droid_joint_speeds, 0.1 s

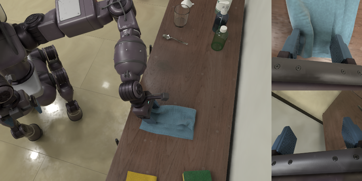R joints 135 35 -54 112 -83 112 -72, 587 75 956, 0 0 -100, 0 100 0, 94. L joints -32 114 70 101 -111 70 84, 755 512 823, 32 36 -87, 73 -69 -1, 62. Torso joints 10. Camera 1108 295 1691, -48 20 -85, 47 88 -5

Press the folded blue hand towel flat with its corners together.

[0.00, 0.00, 0.00, 0.00, 0.00, 0.00, 0.00, 0.00, 0.00, 0.03, 0.00, -0.02, 0.01, 0.00, 0.01, 0.02, 0.000]
